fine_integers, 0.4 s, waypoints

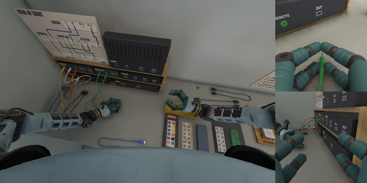R 407 -186 944, 41 91 9, 91 -41 0, 50, tips 19 -33 131, 19 33 131, -19 33 131, -19 -33 131. L 423 128 831, 60 -74 -31, -78 -63 0, 0, tips 19 6 130, 19 -6 130, -19 -9 131, -19 12 131. Base. Head 0 60. Camera 120 0 1519, 49 0 -87, 0 -100 0
40732,-18556,94378,-14355,-9235,-15634,4978,1858,-3317,13124,1857,3280,13088,-1857,3316,13073,-1857,-3255,13097,42276,12778,83130,19869,-9482,14449,0,1853,579,13018,1857,-638,13037,-1857,-933,13145,-1857,1166,13108,0,0,0,10,10520

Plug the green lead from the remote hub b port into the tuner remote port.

40697,-18556,94396,-14352,-9233,-15636,5018,1858,-3264,13157,1857,3315,13091,-1857,3387,13089,-1857,-3291,13101,47216,11965,85339,23196,-4796,16799,0,1853,200,12845,1857,-59,12760,-1857,-44,12747,-1857,366,12808,7,-2,-4,8,10519
